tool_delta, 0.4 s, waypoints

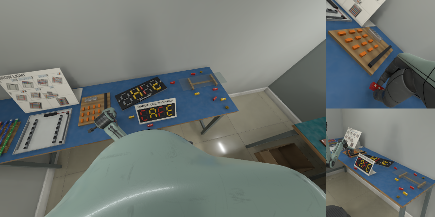R -375 739 337, -1 100 1, -44 -1 90, 2, tips 20 41 148, 21 70 150, 8 53 80, -13 50 72. Base. Camera 799, 0 86 51, 100 0 0

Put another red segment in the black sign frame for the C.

R486528464501499526498t501504499i500496499m500500500r500499500
